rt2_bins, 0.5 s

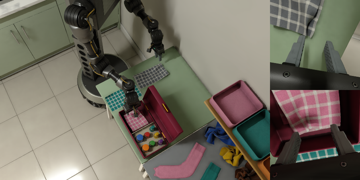R 478 -398 69, 4 -3 -100, -53 -85 0, 56. L 458 67 62, 26 -16 -95, -81 49 -31, 36. Base. Camera 714 -936 1753, -16 37 -91, 89 46 3

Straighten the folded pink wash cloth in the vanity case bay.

0 128 128 121 128 128 128 125 128 128 128 128 128 128 171 128 128 128
